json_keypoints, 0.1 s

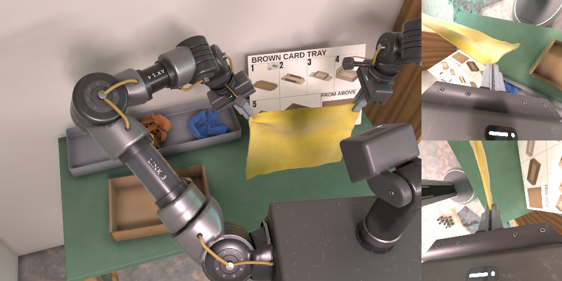R 482 -123 378, 5 19 -98, 100 -1 5, 3. L 482 173 376, 2 -48 -88, -20 86 -48, 3. Base. Camera -242 295 1203, 61 -2 -79, -6 -100 -2
{"right": {"points": [476.4, -145.5, 495.6, 470.6, -123.0, 377.3, 493.3, -123.2, 378.3]}, "left": {"points": [479.9, 230.4, 481.2, 479.7, 182.1, 370.7, 484.3, 162.9, 381.4]}, "base": [0.0, 0.0, 0.000]}

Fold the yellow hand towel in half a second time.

{"right": {"points": [472.0, -147.7, 494.4, 466.3, -125.2, 376.2, 488.8, -125.4, 377.2]}, "left": {"points": [474.3, 227.6, 480.1, 473.2, 179.4, 369.7, 478.0, 160.3, 380.2]}}
